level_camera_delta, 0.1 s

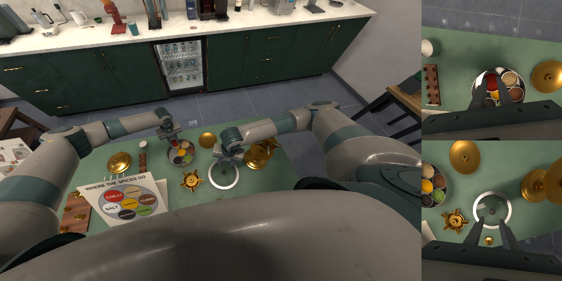R 76 696 258, 0 100 0, 98 0 -21, 44. L -228 782 431, 0 100 0, 89 0 46, 27. Base. Head -12 60. Camera 864, 0 87 50, 100 0 0

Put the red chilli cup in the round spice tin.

R500500500 L500518500500500500506 B500500500
